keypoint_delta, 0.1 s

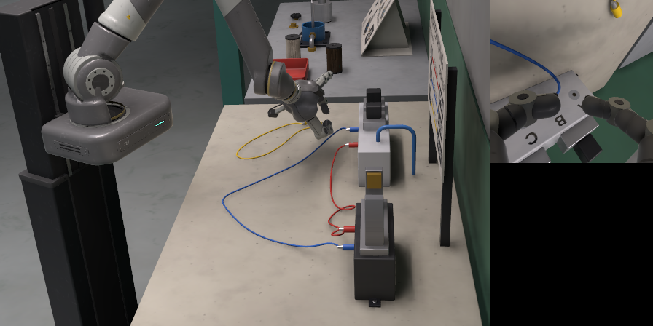R 160 871 1979, 55 66 51, -3 -60 80, 22, tips 0 -24 158, 30 122 160, 0 21 160, -30 125 157. Base. Camera 962, -4 45 89, 100 8 0

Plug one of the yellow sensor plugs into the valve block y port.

R496494554496501502478518499t500500500i500504496m500500500r500501500 B500500500
